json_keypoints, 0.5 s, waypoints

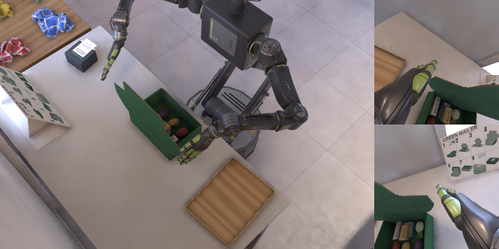R 521 -202 1024, 5 79 -61, 90 -30 -31, 29, tips 55 104 75, 26 141 100, 4 154 102, -18 145 97, -40 123 85. L 568 232 1039, 12 -86 -50, -78 -39 49, 28, tips 55 -104 75, 26 -141 101, 4 -153 102, -17 -145 98, -40 -120 89. Base. Camera 1124 794 2506, -36 -35 -87, -72 70 1
{"right": {"points": [514.7, -296.9, 1097.3, 499.3, -194.7, 1031.7, 543.0, -209.5, 1016.4], "thumb": [55.1, 103.7, 74.6], "index": [26.4, 141.1, 100.1], "middle": [4.4, 153.6, 101.9], "ring": [-17.6, 145.2, 97.4], "little": [-40.1, 122.6, 85.0]}, "left": {"points": [552.7, 335.2, 1098.4, 548.9, 222.7, 1050.6, 586.3, 241.7, 1027.1], "thumb": [55.4, -103.8, 74.8], "index": [26.2, -140.5, 100.7], "middle": [4.3, -153.2, 102.0], "ring": [-17.5, -145.2, 97.6], "little": [-39.7, -120.1, 88.8]}, "base": [0.0, 0.0, 0.000]}

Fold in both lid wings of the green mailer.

{"right": {"points": [526.0, -251.0, 1099.2, 528.9, -138.8, 1050.2, 565.9, -160.5, 1027.1], "thumb": [55.7, 103.7, 74.3], "index": [26.8, 143.8, 96.0], "middle": [3.9, 153.1, 101.7], "ring": [-17.4, 145.2, 97.3], "little": [-39.9, 122.3, 85.7]}, "left": {"points": [551.7, 314.0, 1098.6, 547.7, 201.3, 1050.9, 585.5, 220.4, 1027.2], "thumb": [55.5, -104.2, 75.0], "index": [26.8, -142.9, 97.2], "middle": [4.4, -153.4, 101.5], "ring": [-17.6, -144.9, 97.8], "little": [-39.6, -122.4, 85.8]}, "base": [0.0, -0.1, 0.000]}
